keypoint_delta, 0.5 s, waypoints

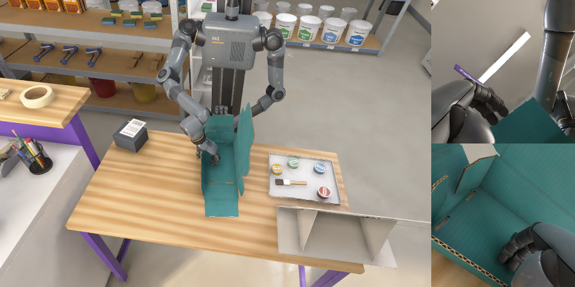R -14 926 770, -21 98 0, 98 21 -3, 50, tips 17 14 124, 27 80 125, 6 80 125, -16 80 121. L 45 878 979, -4 -17 -99, 0 99 -17, 60, tips 17 -8 123, 27 -85 124, 6 -85 124, -16 -85 121. Base. Camera 1752, 3 73 68, 100 -3 0

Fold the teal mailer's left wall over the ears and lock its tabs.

R507506500508501499489497499t500507499i500494500m500496499r500492500 L499505469512497495511479508t500505500i500495500m500494500r500495500 B500500500
